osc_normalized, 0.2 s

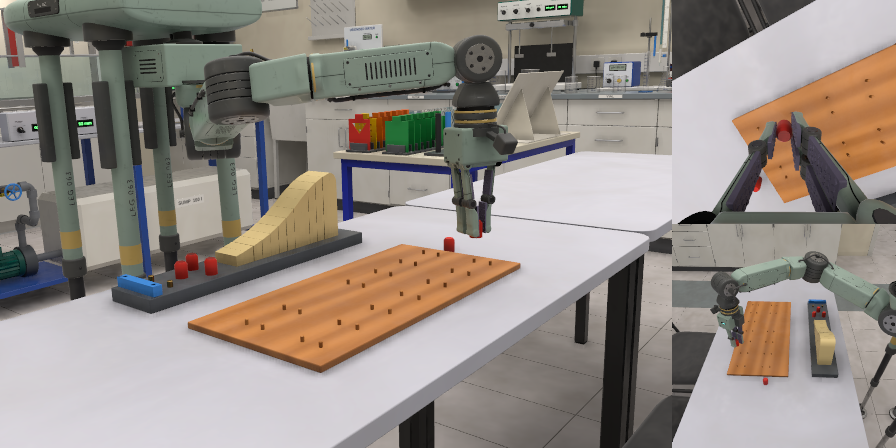R 821 11 845, 2 0 -100, -44 -90 -1, 18. Base. Camera 1323 -924 1081, -63 75 -22, 77 64 -4

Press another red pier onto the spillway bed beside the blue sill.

[-0.243, -0.216, 0.060, 0.010, 0.004, -0.183, 0.88, 0.000, 0.000, 0.000]
